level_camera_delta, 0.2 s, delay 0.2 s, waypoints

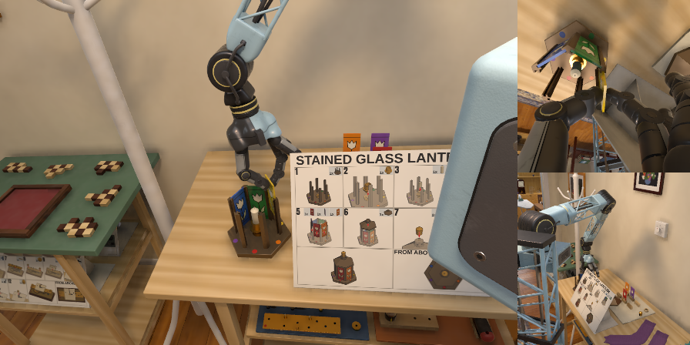R -42 510 650, 16 98 -10, 92 -11 37, 0, tips 0 -12 175, 30 94 176, 0 9 177, -30 100 175. Camera 680, -8 60 80, 99 13 0

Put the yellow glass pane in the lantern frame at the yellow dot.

R500540500501500500500t500499500i500500500m500501499r500500500
